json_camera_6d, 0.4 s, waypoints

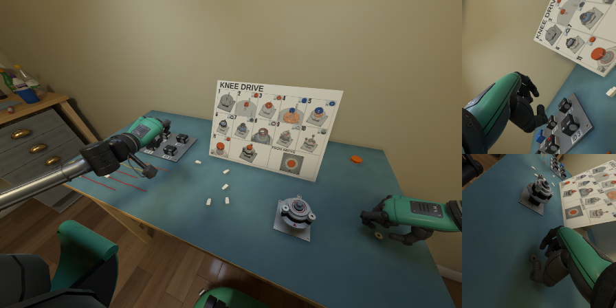R 380 200 393, 2 73 68, -81 -39 44, 15, tips 17 26 107, 17 68 108, 6 43 74, -10 40 66, -21 39 60. L -239 -65 549, -5 4 100, -49 87 -6, 9, tips 18 -30 107, 18 -64 108, 6 -44 74, -10 -40 66, -22 -39 59. Base. Head 22 36. Camera 453, -5 -74 -68
{"right": {"position": [0.380, 0.200, 0.393], "rotation": [-0.583, 0.564, -0.585, -0.812, -0.386, 0.437], "gripper": 0.015, "thumb": [0.017, 0.026, 0.107], "index": [0.017, 0.068, 0.108], "middle": [0.006, 0.043, 0.074], "ring": [-0.010, 0.040, 0.066], "little": [-0.021, 0.039, 0.060]}, "left": {"position": [-0.239, -0.065, 0.549], "rotation": [0.871, 0.491, 0.020, -0.489, 0.870, -0.062], "gripper": 0.009, "thumb": [0.018, -0.030, 0.107], "index": [0.018, -0.064, 0.108], "middle": [0.006, -0.044, 0.074], "ring": [-0.010, -0.040, 0.066], "little": [-0.022, -0.039, 0.059]}, "base": [0.000, 0.000, 0.000], "head": [0.384, 0.627]}

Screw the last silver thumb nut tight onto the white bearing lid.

{"right": {"position": [0.382, 0.221, 0.414], "rotation": [-0.583, 0.559, -0.590, -0.812, -0.383, 0.441], "gripper": 0.014, "thumb": [0.017, 0.026, 0.107], "index": [0.017, 0.068, 0.108], "middle": [0.006, 0.044, 0.073], "ring": [-0.010, 0.040, 0.066], "little": [-0.021, 0.040, 0.060]}, "left": {"position": [-0.239, -0.065, 0.549], "rotation": [0.871, 0.491, 0.020, -0.489, 0.870, -0.062], "gripper": 0.009, "thumb": [0.018, -0.030, 0.107], "index": [0.018, -0.064, 0.108], "middle": [0.006, -0.044, 0.074], "ring": [-0.010, -0.041, 0.065], "little": [-0.021, -0.039, 0.059]}, "base": [0.000, 0.000, 0.000], "head": [0.383, 0.627]}
